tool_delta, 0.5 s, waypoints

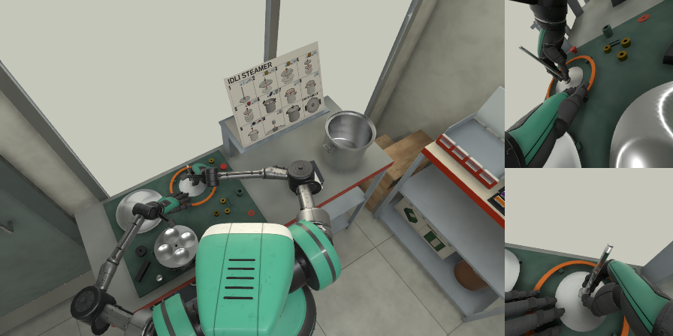R -259 1215 706, -35 93 -8, -24 0 97, 8, tips 14 38 123, 24 62 125, 6 60 123, -10 42 57, -22 41 51. L -325 1243 555, -4 100 -7, -49 -7 -87, 28, tips 56 -104 74, 26 -141 100, 4 -153 102, -17 -145 98, -39 -120 88. Base. Camera 1252, 0 84 54, 100 0 0

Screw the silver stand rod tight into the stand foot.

R500499504488499530492t502508497i499493497m500498501r499501499l500500499 L499500502499500500499t500500500i501497496m499503503r500500501l500498497 B500500500
